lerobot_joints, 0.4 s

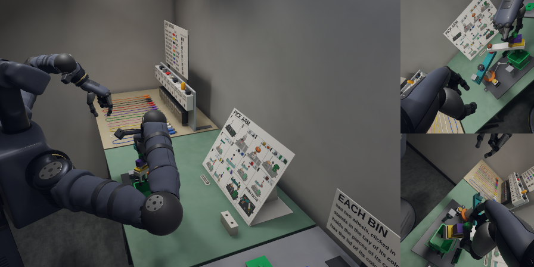R joints 108 74 -84 131 119 -65 -15, 362 -179 208, 2 4 -100, 29 96 5, 4, tips 17 34 106, 18 60 107, 7 45 63, -10 43 56, -22 42 51. L joints 124 46 -77 129 102 -80 56, 360 78 300, 0 0 -100, -83 56 0, 17, tips 16 -24 124, 15 -70 126, 6 -43 74, -10 -40 66, -22 -39 59. Torso joints 581. Base. Camera -131 -962 788, 62 63 -47, 71 -70 1
{"right_j1.pos": 108.3, "right_j2.pos": 74.4, "right_j3.pos": -84.5, "right_j4.pos": 130.8, "right_j5.pos": 118.8, "right_j6.pos": -65.5, "right_j7.pos": -15.1, "right_grip.pos": 4, "right_thumb_x.pos": 17.4, "right_thumb_y.pos": 33.9, "right_thumb_z.pos": 105.8, "right_index_x.pos": 18.2, "right_index_y.pos": 60.4, "right_index_z.pos": 107.0, "right_middle_x.pos": 6.6, "right_middle_y.pos": 45.1, "right_middle_z.pos": 62.6, "right_ring_x.pos": -9.8, "right_ring_y.pos": 42.7, "right_ring_z.pos": 55.6, "right_little_x.pos": -21.8, "right_little_y.pos": 41.7, "right_little_z.pos": 50.7, "left_j1.pos": 123.5, "left_j2.pos": 46.5, "left_j3.pos": -77.1, "left_j4.pos": 129.5, "left_j5.pos": 101.9, "left_j6.pos": -80.3, "left_j7.pos": 55.6, "left_grip.pos": 18, "left_thumb_x.pos": 15.5, "left_thumb_y.pos": -24.2, "left_thumb_z.pos": 124.0, "left_index_x.pos": 15.1, "left_index_y.pos": -69.9, "left_index_z.pos": 125.5, "left_middle_x.pos": 6.2, "left_middle_y.pos": -43.1, "left_middle_z.pos": 73.7, "left_ring_x.pos": -10.0, "left_ring_y.pos": -40.2, "left_ring_z.pos": 65.9, "left_little_x.pos": -21.7, "left_little_y.pos": -38.5, "left_little_z.pos": 59.1, "t1.pos": 581.1, "forward.pos": 0.0, "left.pos": 0.0, "turn_left.pos": 0.0}

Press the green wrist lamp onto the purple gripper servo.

{"right_j1.pos": 107.1, "right_j2.pos": 74.9, "right_j3.pos": -85.0, "right_j4.pos": 131.4, "right_j5.pos": 117.7, "right_j6.pos": -64.4, "right_j7.pos": -15.6, "right_grip.pos": 0, "right_thumb_x.pos": 18.3, "right_thumb_y.pos": 41.9, "right_thumb_z.pos": 102.7, "right_index_x.pos": 20.2, "right_index_y.pos": 51.5, "right_index_z.pos": 101.8, "right_middle_x.pos": 6.6, "right_middle_y.pos": 44.8, "right_middle_z.pos": 63.2, "right_ring_x.pos": -10.2, "right_ring_y.pos": 42.5, "right_ring_z.pos": 55.8, "right_little_x.pos": -21.4, "right_little_y.pos": 41.5, "right_little_z.pos": 51.0, "left_j1.pos": 123.5, "left_j2.pos": 46.4, "left_j3.pos": -77.1, "left_j4.pos": 129.3, "left_j5.pos": 101.8, "left_j6.pos": -80.3, "left_j7.pos": 55.5, "left_grip.pos": 18, "left_thumb_x.pos": 15.6, "left_thumb_y.pos": -23.9, "left_thumb_z.pos": 124.0, "left_index_x.pos": 14.5, "left_index_y.pos": -70.1, "left_index_z.pos": 125.0, "left_middle_x.pos": 6.6, "left_middle_y.pos": -43.6, "left_middle_z.pos": 73.4, "left_ring_x.pos": -10.0, "left_ring_y.pos": -40.2, "left_ring_z.pos": 66.1, "left_little_x.pos": -21.4, "left_little_y.pos": -38.5, "left_little_z.pos": 59.1, "t1.pos": 580.9, "forward.pos": 0.0, "left.pos": 0.0, "turn_left.pos": 0.0}
